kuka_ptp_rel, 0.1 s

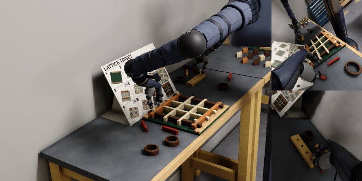R joints 6 85 -67 120 -15 -33 98, 319 -372 53, 0 0 -100, 100 6 0, 5, tips 16 36 124, 23 56 125, 6 57 125, -10 41 57, -21 40 52. L joints 73 66 -101 92 122 -65 -101, 413 308 142, 0 0 -100, 37 93 0, 23, tips 15 -28 124, 24 -66 126, 6 -66 126, -10 -40 66, -21 -39 59. Torso joints 885. Base. Camera -2 1783 866, 29 -87 -39, -95 -29 -6

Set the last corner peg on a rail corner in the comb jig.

R: PTP_REL {A1 0.19, A2 1.43, A3 0.26, A4 1.69, A5 0.98, A6 -0.35, A7 -0.30}
R: GRIP(0.0)
R: SET_ring({ring_x 0.1, ring_y 0.9, ring_z -0.9})
L: GRIP(23.7)
